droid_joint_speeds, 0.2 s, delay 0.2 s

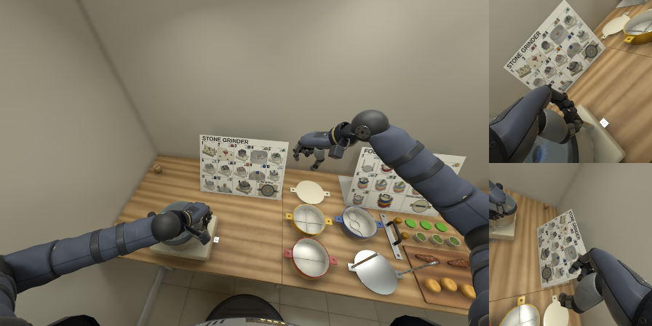R joints 47 51 -42 109 70 -71 -2, 530 -199 377, 0 0 -100, 70 71 0, 27, tips 14 18 124, 15 75 126, 6 44 74, -10 40 66, -22 39 60. L joints 29 53 -72 120 13 -56 56, 407 151 174, 0 0 -100, -93 37 0, 15, tips 20 -33 123, 24 -62 124, 5 -66 124, -10 -43 56, -22 -42 51. Torso joints 921. Base. Head 0 49. Camera 128 0 830, 66 0 -75, 0 -100 0

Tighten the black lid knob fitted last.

[0.00, 0.00, 0.00, 0.00, 0.00, 0.00, 0.00, 0.72, 0.000, 0.000, 0.000, 0.000, 0.000, 0.000, 0.000, 0.000, 0.000, 0.000, 0.000, 0.000, 0.000, 0.000, 0.000, 0.03, 0.03, -0.02, -0.01, 0.06, 0.08, -0.09, 0.99, -0.005, 0.000, 0.000, 0.000, 0.000, 0.000, 0.000, 0.000, 0.000, 0.000, 0.000, 0.000, 0.000, 0.000, 0.000, 0.000, 0.000, 0.000, 0.00, 0.00, 0.00]
